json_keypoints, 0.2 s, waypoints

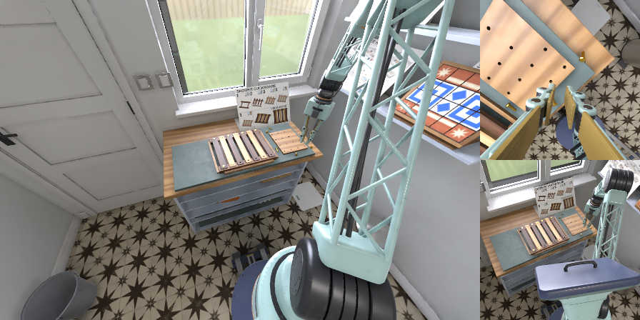R 647 -436 109, -7 12 -99, -82 -57 -1, 21. Camera 55 185 749, 64 -21 -74, -32 -95 0
{"arm": {"points": [655.3, -450.4, 228.3, 664.1, -424.9, 109.7, 630.7, -448.1, 109.2]}}

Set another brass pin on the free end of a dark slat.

{"arm": {"points": [655.2, -523.4, 204.8, 666.0, -500.6, 85.8, 629.9, -519.1, 85.9]}}
